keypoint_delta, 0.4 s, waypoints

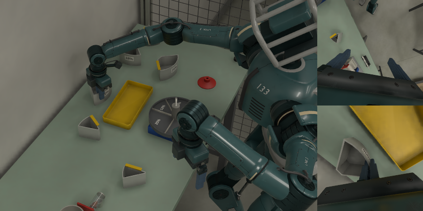R -222 1347 1410, 0 100 0, 63 0 -78, 3. L 89 1044 807, 0 100 1, 47 1 -88, 110. Base. Camera 1390, 1 71 71, 100 -1 0

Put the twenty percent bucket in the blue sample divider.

R512461494502499497497499504 L500500500
